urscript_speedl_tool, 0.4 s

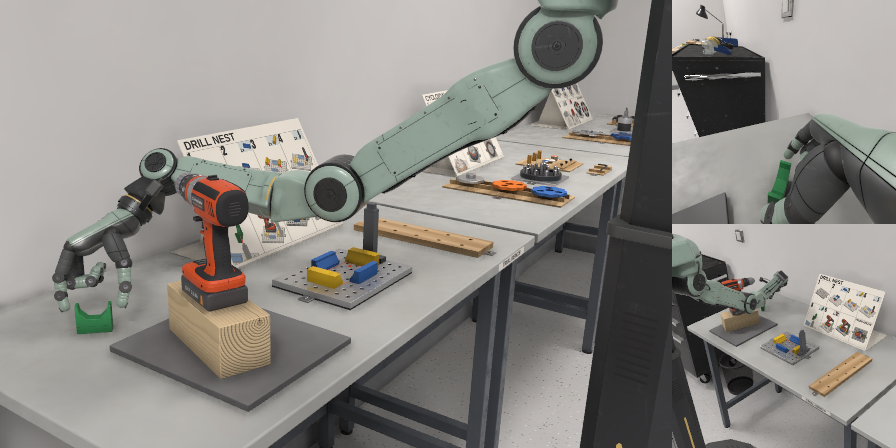R -407 483 1088, 10 87 -49, -98 0 -20, 49, tips 19 10 149, 19 102 150, 8 52 90, -13 48 79. Base. Camera 527, 1 30 95, 100 -2 0

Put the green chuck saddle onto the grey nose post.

speedl(in_tool([-0.027, -0.001, 0.046, 0.00, 0.00, 0.00]), a=5)
rq_move(213)
set_thumb([0.001, 0.032, 0.000])
set_index([0.001, -0.034, 0.000])
set_middle([0.000, 0.000, 0.000])
set_ring([0.000, 0.000, 0.000])
set_base([0.000, 0.000, 0.000])
